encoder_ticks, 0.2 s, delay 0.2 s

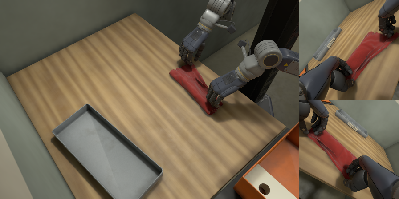R joints 19 -2 -50 124 -19 -89 25, 376 -81 845, 0 0 -100, 100 0 0, 18, tips 15 30 125, 21 63 125, 4 64 126, -13 64 122, -28 65 109. L joints 61 40 -90 115 31 -74 19, 438 119 847, -1 1 -100, -90 44 1, 16, tips 15 -32 125, 21 -62 125, 4 -63 125, -13 -63 122, -28 -65 109. Torso joints 553. Base. Camera 927 405 1574, -32 -49 -81, -80 60 -5
2267,2020,1479,3461,1827,1031,2331,18,15,30,125,21,63,125,4,64,126,-13,64,122,-28,65,109,2740,2507,1029,3354,2403,1202,2261,16,15,-32,125,21,-62,125,4,-63,125,-13,-63,122,-28,-65,109,553,0,0,2048

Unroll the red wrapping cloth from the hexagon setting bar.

2268,2020,1482,3444,1829,1048,2334,18,15,31,124,21,63,125,4,63,125,-12,64,122,-28,66,109,2732,2504,1031,3335,2399,1215,2257,16,15,-31,125,21,-62,125,4,-63,125,-13,-63,122,-28,-65,109,553,0,0,2048
